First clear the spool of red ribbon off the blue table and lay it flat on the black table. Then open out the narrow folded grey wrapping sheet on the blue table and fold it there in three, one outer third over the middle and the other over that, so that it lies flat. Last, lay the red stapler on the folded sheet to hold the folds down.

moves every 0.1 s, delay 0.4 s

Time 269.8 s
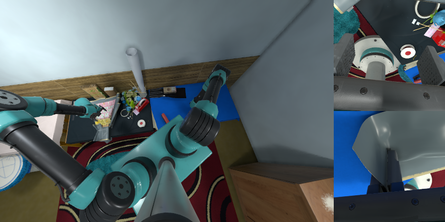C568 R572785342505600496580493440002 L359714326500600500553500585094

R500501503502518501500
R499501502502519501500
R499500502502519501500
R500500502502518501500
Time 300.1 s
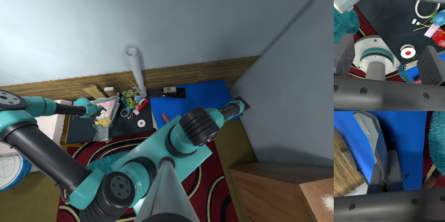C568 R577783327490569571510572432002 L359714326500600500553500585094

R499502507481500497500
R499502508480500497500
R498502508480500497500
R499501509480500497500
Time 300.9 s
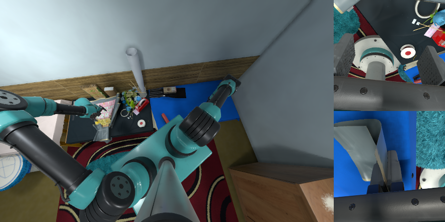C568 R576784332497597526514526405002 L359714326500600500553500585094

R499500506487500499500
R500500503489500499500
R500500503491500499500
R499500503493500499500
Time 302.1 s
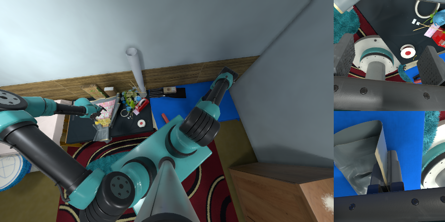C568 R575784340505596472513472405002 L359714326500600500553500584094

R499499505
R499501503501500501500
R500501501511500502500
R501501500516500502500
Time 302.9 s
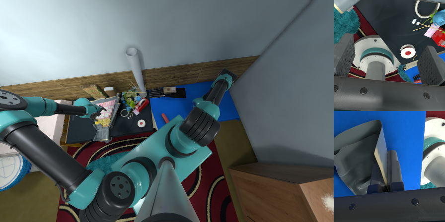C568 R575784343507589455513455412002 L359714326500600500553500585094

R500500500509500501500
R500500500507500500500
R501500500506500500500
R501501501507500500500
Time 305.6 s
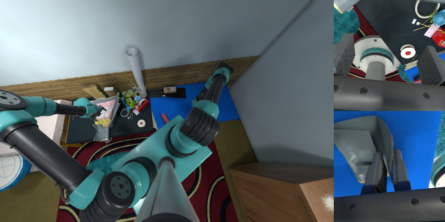C568 R575779344501600496514496401013 L359714326500600500553500585094

R501499499496500499540
R500498500493500499540
R499497502493500499540
R499498503494500500540
R500498503493500499540
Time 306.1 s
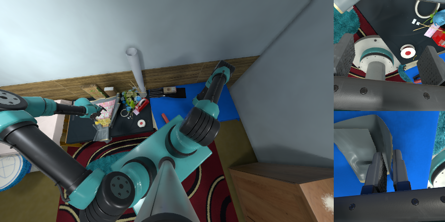C568 R575779344501600493514492401013 L359714326500600500553500585094

R500498503491500499540
R500497503489500499535
R500497503488501499500
R499500503489501499500
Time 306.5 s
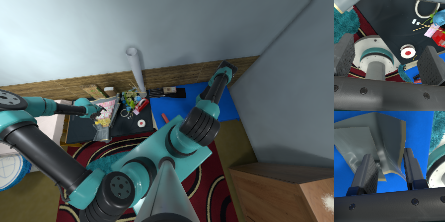C568 R575778345504598482514481403049 L359714326500600500553500585094

R499505502491500500500
R500510501495500500500
R500512500
R500508500
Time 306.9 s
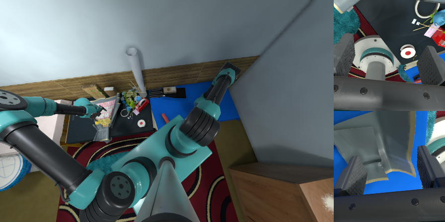C568 R574776346506594468513467406080 L359714326500600500553500585094

R500503500
hold
R500502499499500500500
hold
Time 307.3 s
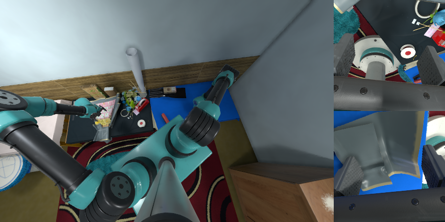C568 R574780347506591460513459410088 L359714326500600500553500585094

hold
hold
R500506498506500501500
R501508497512500502500
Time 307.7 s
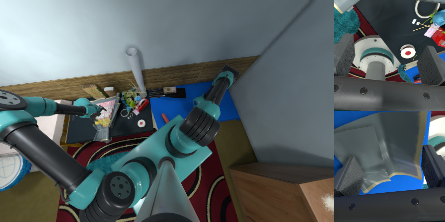C568 R574780347506592460513460409088 L359714326500600500553500585094

R500506498508500501500
R500504499502500500500
hold
R500502499
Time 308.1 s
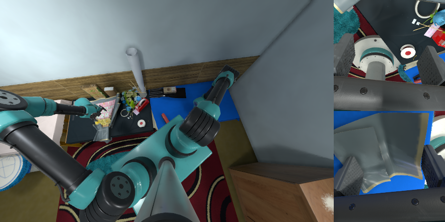C568 R574781347505594467513466407088 L359714326500600500553500585094

hold
hold
hold
R499504505498500499460
R498505511497500499490
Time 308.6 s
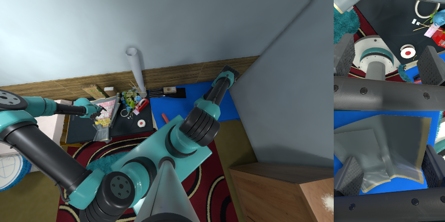C568 R574782347504596472514472405088 L359714326500600500553500585094

R498505512495500499490
R499505511493500499490
R499505507492500499490
R499505505493501499490
R499505503495501499490
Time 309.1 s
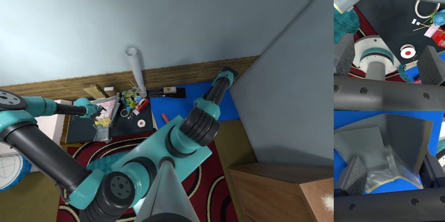C568 R574782350505595469514468406071 L359714326500600500553500584094

R500505500497500499490
R500504498499500500490
R500503497499500500500
hold
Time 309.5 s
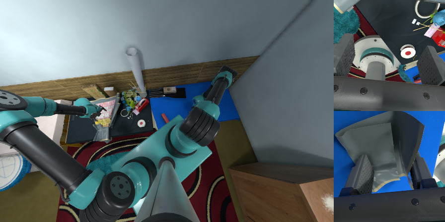C568 R573782353506592461513460409050 L359714326500600500553500585094

hold
hold
hold
R500503500505500500500
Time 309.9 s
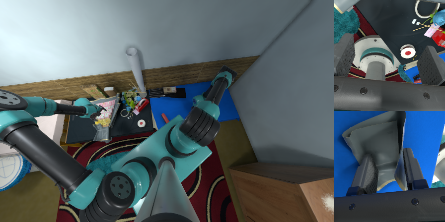C568 R573783353506592460513460409039 L359714326500600500553500584094

R500503502511500501500
R500503504514500502500
R499502505513500502500
R499500504511500501500
R499499503509500501500
R499499503507500501500
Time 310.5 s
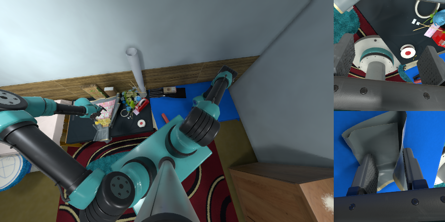C568 R573783353505595468513468406039 L359714326500600500553500585094

R500500502505500501500
R499500501
hold
hold
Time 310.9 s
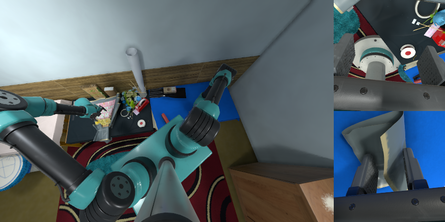C568 R573784355502599486514486402040 L359714326500600500553500585094

hold
R501500501503500500518
R500500503505500500500
R499500504505500500500
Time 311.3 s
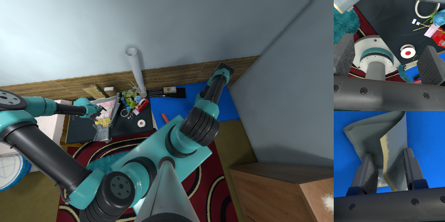C568 R573783355501599489514489402040 L359714326500600500553500585094

R499500504506500500500
R499501503508500501500
R499501503510500501500
R500502502512500501500
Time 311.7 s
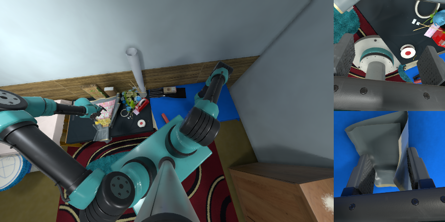C568 R573784356501600493514493401054 L359714326500600500553500585094

R499502500515500502500
R499501500513500502500
R499501500507500501500
hold
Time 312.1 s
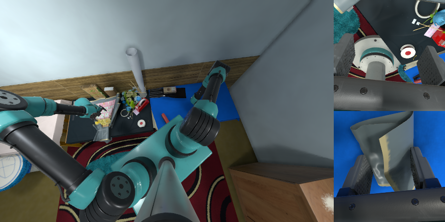C568 R573784357499600504514504401058 L359714326500600500553500585094

hold
hold
hold
hold
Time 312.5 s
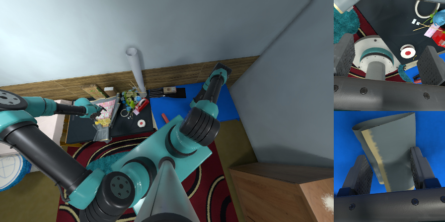C568 R573784357497598520514520403058 L359714326500600500553500585094

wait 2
R500493500
R502484501
R514480505
R524484508
R523501507 L500500500
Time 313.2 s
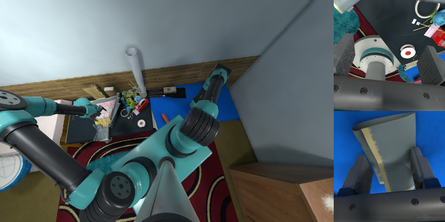C568 R573784357497598520514520403057 L359714326500600500553500585094

R515518505
R507521502
R502515500
R500507500
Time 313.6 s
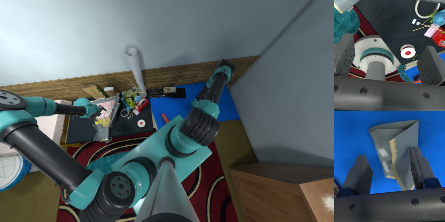C568 R578777359497598521514521403058 L359714326500600500553500584094

hold
hold
hold
hold
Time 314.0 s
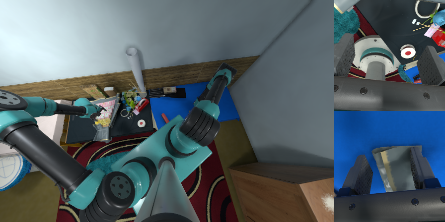C568 R582784360497598520514521403057 L359714326500600500553500585094

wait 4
R500495500
R498485500
R489476499
R477475498
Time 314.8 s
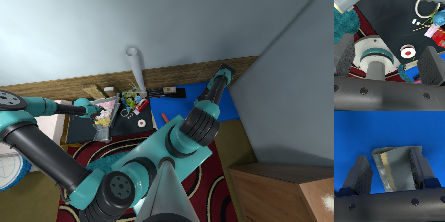C568 R582784360497598520514520403057 L359714326500600500553500585094

R464486496
R458501494
R469517495
R486525498
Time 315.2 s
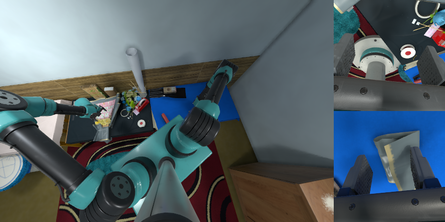C568 R579776360497598520514521403058 L359714326500600500553500585094

R496523500
R499516500
R500508500
hold
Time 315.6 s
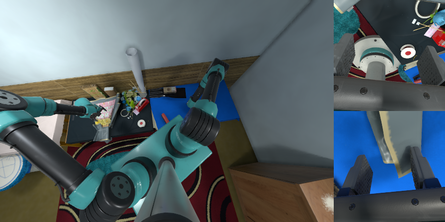C568 R565779358497598520514521403058 L359714326500600500553500584094

hold
hold
hold
hold
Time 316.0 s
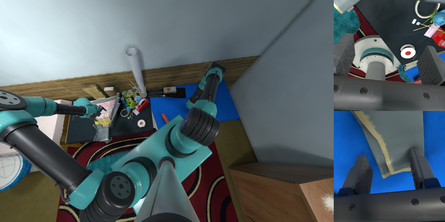C568 R564784358497598520514520403057 L359714326500600500553500585094

hold
hold
hold
R500496500
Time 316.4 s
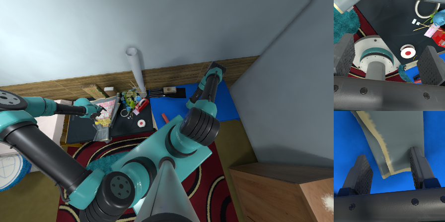C568 R564784358497598519514520403057 L359714326500600500553500585094

R500489499501500500500
R500486498498500500500
R500489496495500499500
R501493495490500498500
R500497495486500498500
R500498496486500498500
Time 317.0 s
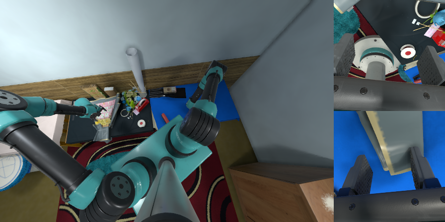C568 R564781357497598519514520403058 L359714326500600500553500585094

R500498496488500498500
R500499497490500499500
R500499498491500500500
R500499498493500499500
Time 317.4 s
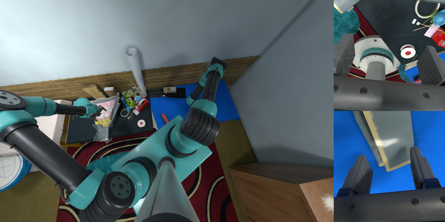C568 R564778355500600504514504401058 L359714326500600500553500585094

R499499499494500499500
R500500498493500500500
R501500498493501500500
R500500499
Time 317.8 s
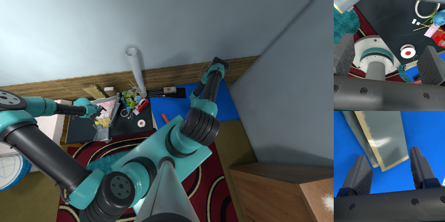C568 R565777354502599489514489402058 L359714326500600500553500585094

R500500499498500501500
R500500500
R500500500500500500500
hold
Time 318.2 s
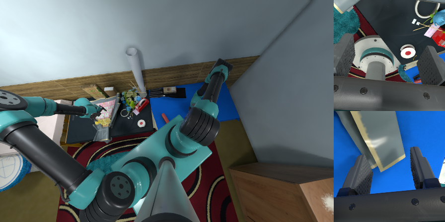C568 R564777353504598480514480403058 L359714326500600500553500585094

R500500500
R500501500
R500507499
R499515498
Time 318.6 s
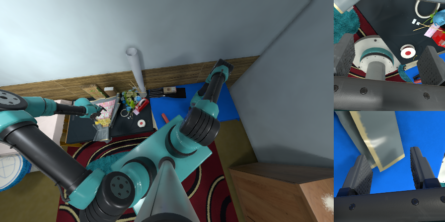C568 R564777353503598479514479403058 L359714326500600500553500585094

R499517498
R499515499
R500509500
hold
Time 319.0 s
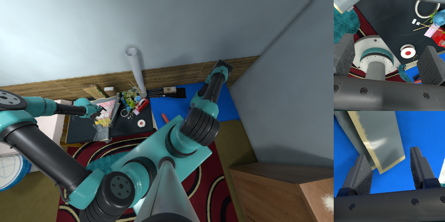C568 R564779353503598479514479403058 L359714326500600500553500585094

hold
hold
hold
hold
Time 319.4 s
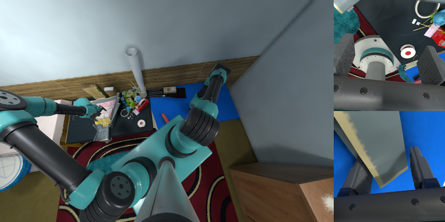C568 R564784353503598480514480403057 L359714326500600500553500585094

R500496499
R502488499
R512482501
R525481505
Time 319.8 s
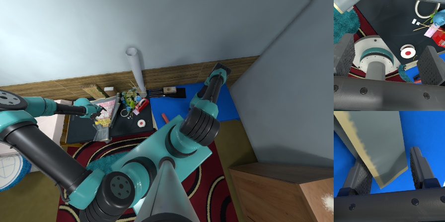C568 R564784353503598480514480403057 L359714326500600500553500585094

R537489507
R540500507
R530512506
R516519503
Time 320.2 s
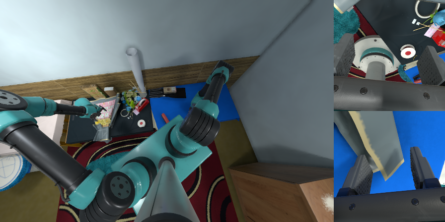C568 R569777354503598480514479403058 L359714326500600500553500584094

R506518501
R501514501
R499507501
hold
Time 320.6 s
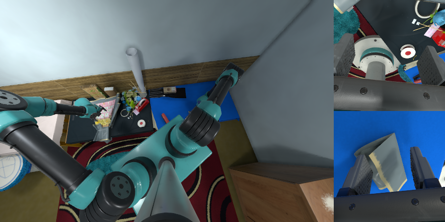C568 R581780356503598479514479403058 L359714326500600500553500585094

R500504500
hold
hold
hold
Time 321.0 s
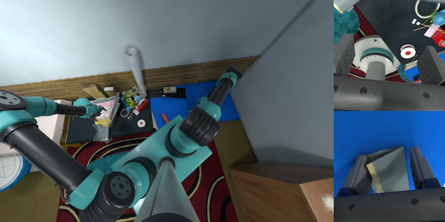C568 R582784356503598480514480403057 L359714326500600500553500585094

hold
R500495500499500500519
R499485500
R497472499
R493464498500501499500
R485470497501506499500
R476481495501510499500
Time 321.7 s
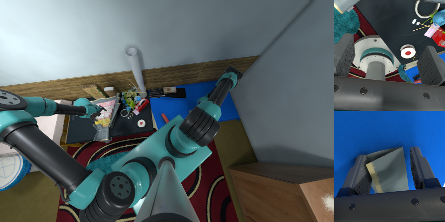C568 R583783357503598480514480403061 L359714326500600500553500585094

R471491494501512499500
R470497494501512499500
R471498494502511499500
R473498494502510499500
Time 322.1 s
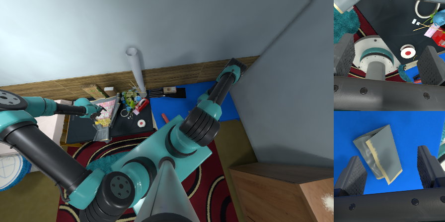C568 R579770356503598481510480402076 L359714326500600500553500585094

R474498495501510499500
R474499495501510499500
R473499494502510499500
R472498494502511499500
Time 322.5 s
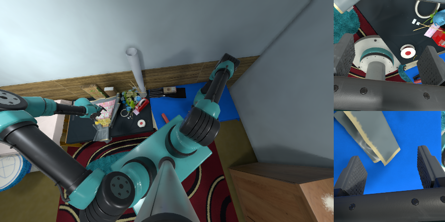C568 R567767353501598483493483402076 L359714326500600500553500584094

R469498494502512499500
R466498494502513498500
R462498493502514498500
R459497491503516499500
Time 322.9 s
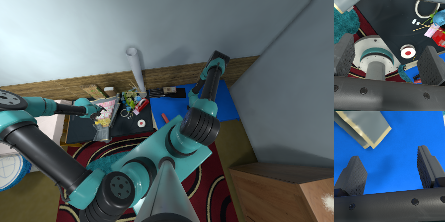C568 R554767351499599486477486404076 L359714326500600500553500585094

R456497491503517499500
R454497491503518498500
R455497491503518498500
R455497491503517499500
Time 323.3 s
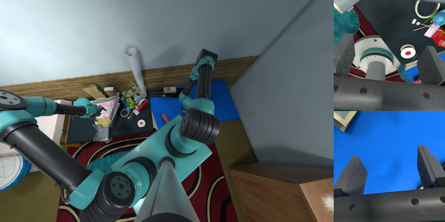C568 R540766348499599488460489409076 L359714326500600500553500585094

R454497491503518499500
R454498491503518499500
R456499491503517499500
R460501492502515499500
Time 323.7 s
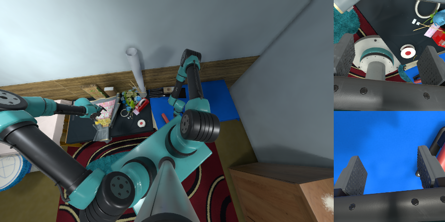C568 R521765344499600493438494422076 L359714326500600500553500585094

R472506494502511499500
R484510497501506499500
R494507498500503500500
R498502500
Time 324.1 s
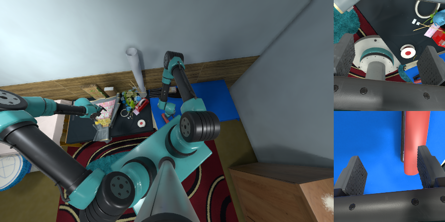C568 R501764340499600498419498441076 L359714326500600500553500585094

hold
hold
R501506496500499500500
R501513492500498500500
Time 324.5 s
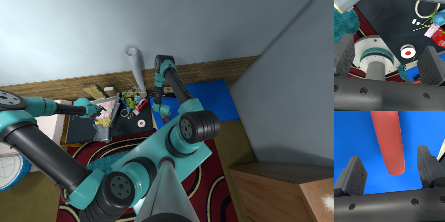C568 R493767339501600500413500451076 L359714326500600500553500585094

R501519493
R501523497
R501525498
R500524500
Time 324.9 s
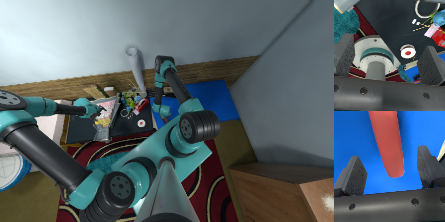C568 R493768337500600500413500450076 L359714326500600500553500585094

R500519500
R500513500
R500507500
hold
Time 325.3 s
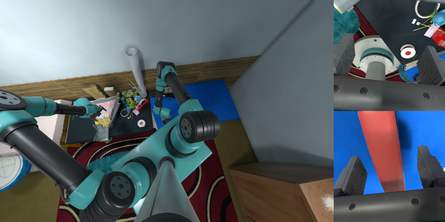C568 R493779336500600500414500449076 L359714326500600500553500585094

hold
hold
R500500500500500500495
hold
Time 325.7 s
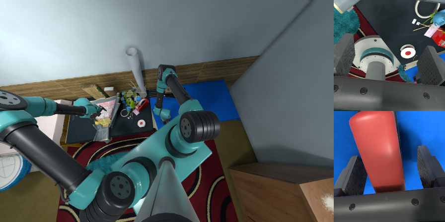C568 R493783336500600500414500449076 L359714326500600500553500585094

R500500500500500500495
hold
R500500500500500500495
hold
R500500500500500500495
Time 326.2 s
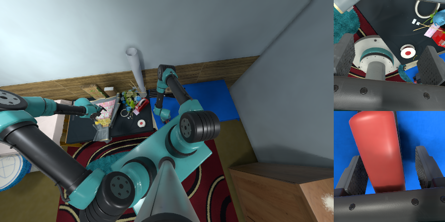C568 R493783336500600500414500449067 L359714326500600500553500585094

hold
R500500500500500500495
hold
R500500500500500500495
